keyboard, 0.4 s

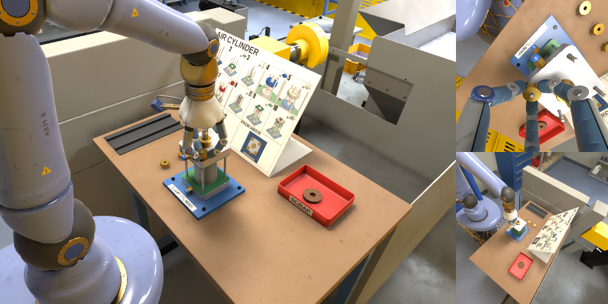R -46 484 586, 0 100 0, 57 0 82, 20, tips 0 -18 146, 16 8 145, -16 9 145. Base. Camera 646, 2 64 77, 100 -3 0

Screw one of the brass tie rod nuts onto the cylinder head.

> z3 thumb 0 -17 8 index 22 12 12 middle -20 12 12
